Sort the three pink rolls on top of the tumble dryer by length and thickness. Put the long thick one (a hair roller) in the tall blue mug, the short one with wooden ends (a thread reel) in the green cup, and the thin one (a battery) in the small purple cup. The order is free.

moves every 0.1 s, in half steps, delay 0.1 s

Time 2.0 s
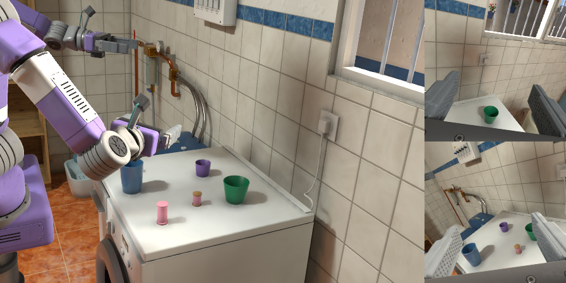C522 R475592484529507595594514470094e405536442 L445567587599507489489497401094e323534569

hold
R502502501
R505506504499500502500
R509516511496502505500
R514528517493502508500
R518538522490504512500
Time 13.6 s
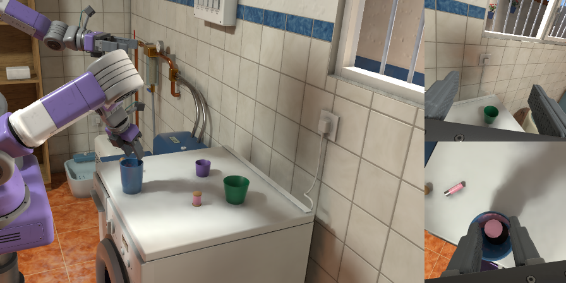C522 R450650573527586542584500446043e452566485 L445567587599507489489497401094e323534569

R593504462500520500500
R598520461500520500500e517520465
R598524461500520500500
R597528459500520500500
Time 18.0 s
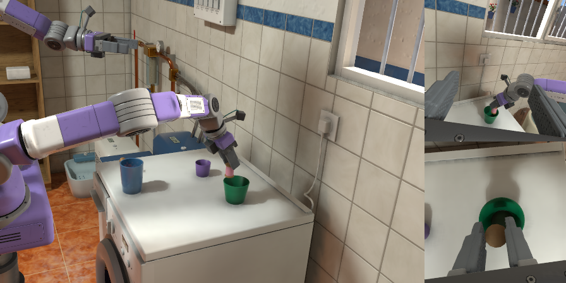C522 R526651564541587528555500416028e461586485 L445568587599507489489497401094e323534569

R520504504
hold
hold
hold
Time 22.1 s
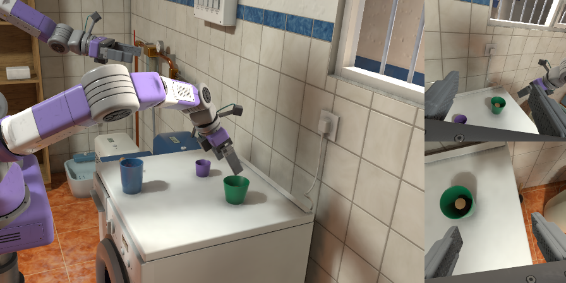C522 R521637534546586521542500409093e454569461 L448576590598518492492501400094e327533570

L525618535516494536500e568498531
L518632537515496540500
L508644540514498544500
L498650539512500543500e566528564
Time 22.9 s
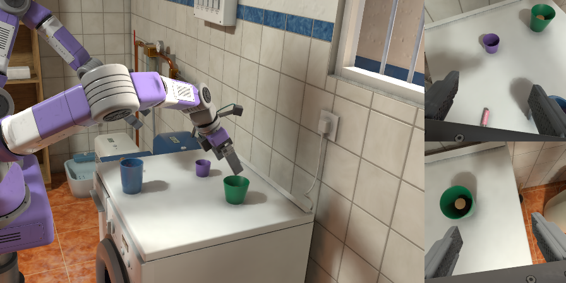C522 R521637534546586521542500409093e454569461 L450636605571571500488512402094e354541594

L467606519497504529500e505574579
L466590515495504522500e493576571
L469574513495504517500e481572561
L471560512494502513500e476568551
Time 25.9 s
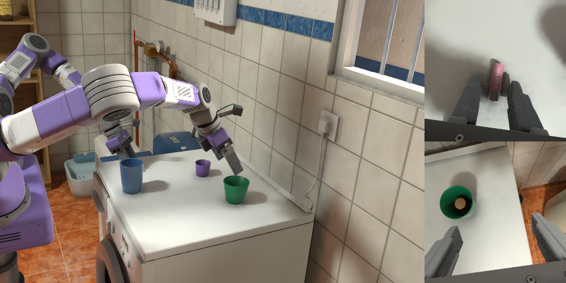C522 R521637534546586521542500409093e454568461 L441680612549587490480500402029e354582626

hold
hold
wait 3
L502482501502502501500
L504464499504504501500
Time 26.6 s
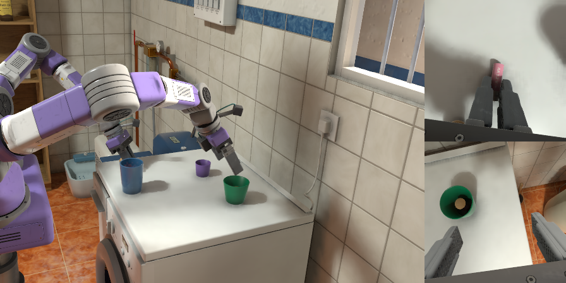C522 R521637534546586521542500409093e454568461 L441680612549587490480500402013e354582626

L509460499509512505500
L515464498514522509500
L521468500520528510500
L528470498522528511500
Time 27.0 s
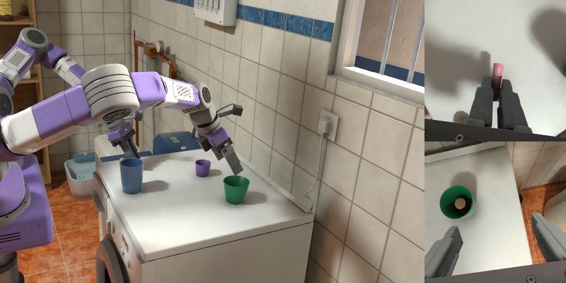C522 R521637534546586521542500409093e454568461 L443672612545589491471506405013e355578624

L532474497520528510500
L534478498520528510500
L536484499522528511500
L538486499522528509500
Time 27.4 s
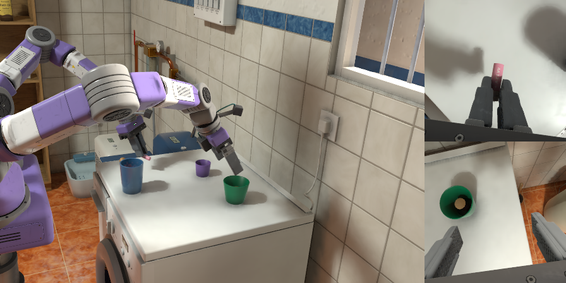C522 R521637534546586521542500409093e454568461 L449666611536593497450516415013e363576622

L540490498522528509500
L540492498520528510500
L540492498520528510500
L540494498522528511500
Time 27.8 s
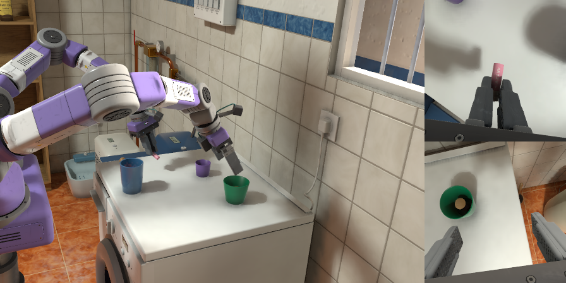C522 R521637534546586521542500409093e454568461 L458664611529596505431524432013e374577619

L540494498522528509500
L542492498522530509500
L542492498520528510500
L542494498520528510500
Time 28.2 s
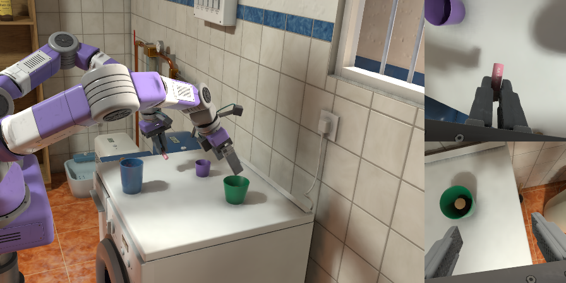C522 R521637534546586521542500409093e454568461 L467663611523596515416527453013e385579615

L542492498522528509500
L542492498522528509500
L542492498522528511500
L542492498522528511500
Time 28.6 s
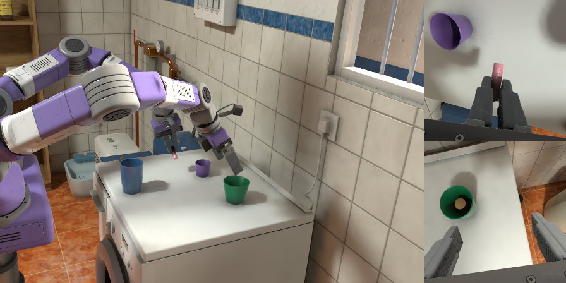C522 R521637534546586521542500409093e454568461 L477661610520595525406526476013e395581609

L542492498520528510500
L542492498520528508500
L544492501522528509500
L544494499522530511500
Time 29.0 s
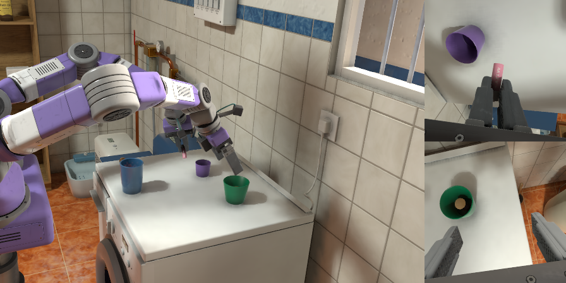C522 R521637534546586521542500409093e454568461 L486659610519591536402519501013e404584601

L545494497520530510500
L543494497520528508500
L540496498520526508500
L538498499520524508500
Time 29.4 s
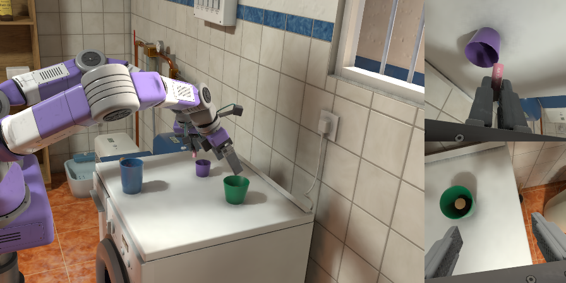C522 R521637534546586521542500409093e454568461 L496658610520587546404509525013e412588594

L532500499515520507500
L521500498509514505500
L509502499506506502500
L502500501
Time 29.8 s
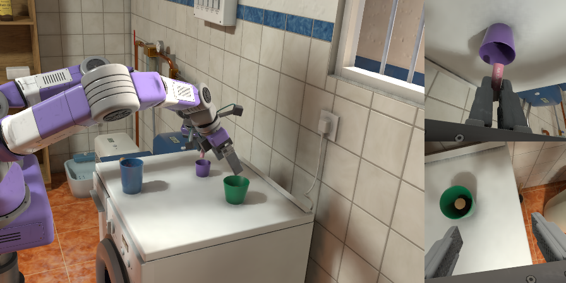C522 R521637534546586521542500409093e454568461 L502658610523582552408500540013e417592588

hold
hold
L501516498
L499534497
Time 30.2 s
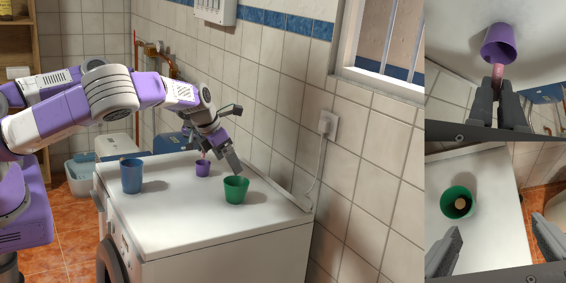C522 R521637534546586521542500409093e454568461 L503658610523582553409500540013e417592587

L499546497
L501546498
L500540500
L500530500498502499514
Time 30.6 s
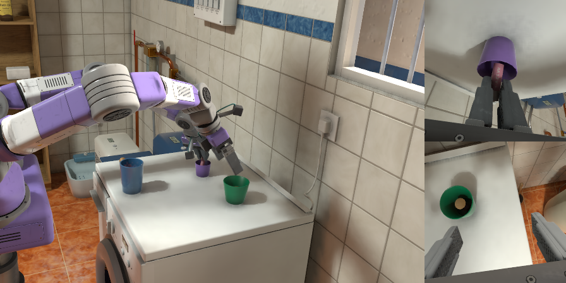C522 R521637534546586521542500409093e454568461 L503667609523582553408500540013e418597587

L500516500498502499506
L500506500500500500500
L500500500
hold
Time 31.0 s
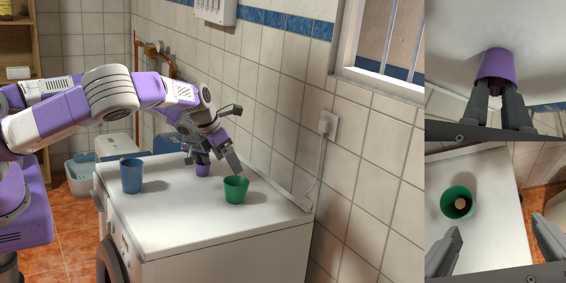C522 R521637534546586521542500409093e454568461 L503671609523582552409500541024e418599587

hold
hold
hold
hold
L500480500
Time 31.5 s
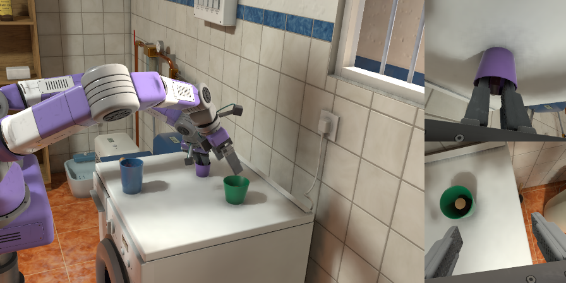C522 R521637534546586521542500409093e454568461 L503671609523582552409500541019e418599587

L500458500500498500540
L495436496495488494540e486468510
L485426493488478490540
L473422492485474487540
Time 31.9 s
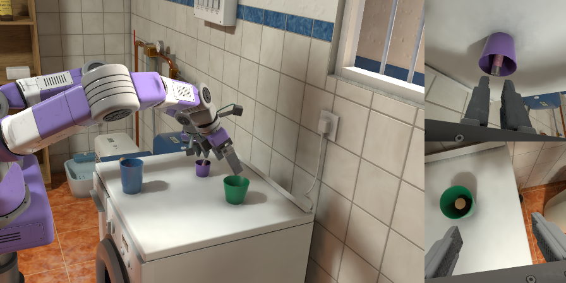C522 R521637534545587521542500409093e454569461 L502661609523583552406504535019e417594588

L465424485485472487540
L457432484485470487540
L453442483486472490540
L460460486490480493529
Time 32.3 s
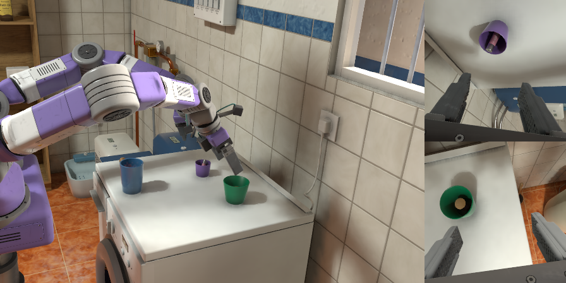C522 R521637534546586521542500409093e454569461 L494645606521586547402517513072e410582593

L470478489494486494500
L485492493
L496498499498498499500
hold
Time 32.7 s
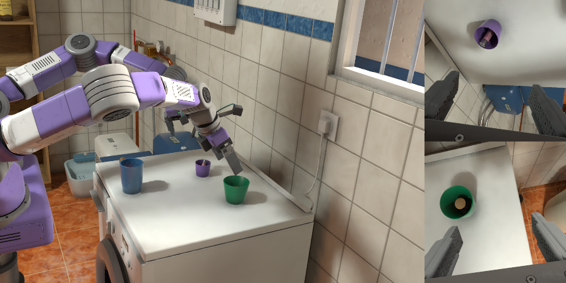C522 R521637534546586521542500409093e454569461 L488640604521587545402521504094e405575595

hold
hold
hold
hold
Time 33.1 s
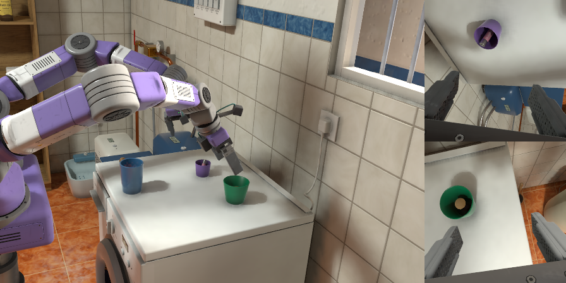C522 R521637534546586521542500409093e454569461 L488640604520587545402521504094e405575595

hold
hold
hold
hold
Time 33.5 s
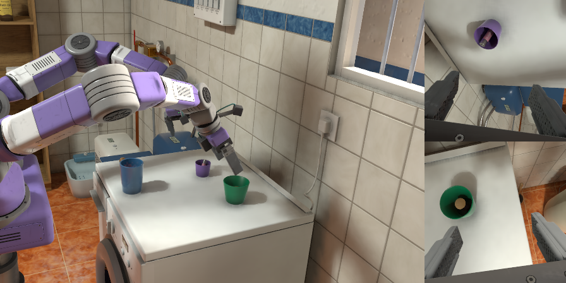C522 R521637534546586521542500409093e454569461 L488640604520587545402521504094e405575595

done
